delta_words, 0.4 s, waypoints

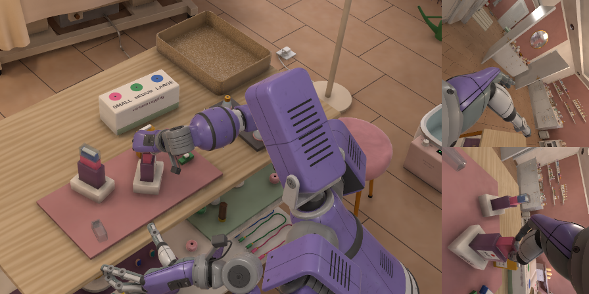R -125 1537 1539, 4 78 62, -99 -3 10, 9, tips 15 30 124, 17 63 125, 6 45 63, -10 43 56. L -104 1110 838, -70 7 71, 67 -26 69, 96, tips 15 12 123, 21 -106 124, 4 -106 125, -13 -107 122. Base. Camera 1697, 4 70 71, 100 -6 0

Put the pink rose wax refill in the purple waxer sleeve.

R down 14 tipaway 0 close 9t501510497i501489497m500500500r500500501 L right 1 tipaway 0 B500500500
